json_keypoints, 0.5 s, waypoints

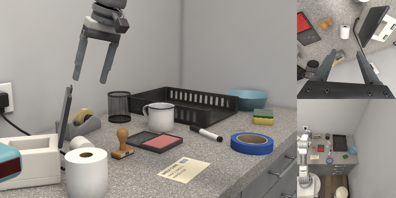R 669 25 209, 32 8 -94, 37 91 20, 58. Camera 58 560 333, 61 -76 -22, -78 -63 0
{"arm": {"points": [630.6, 15.8, 321.9, 654.5, -9.8, 200.7, 683.2, 60.5, 216.3]}}

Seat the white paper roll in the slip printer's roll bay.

{"arm": {"points": [634.1, 29.7, 186.1, 657.7, 4.1, 64.9, 685.3, 75.2, 80.2]}}
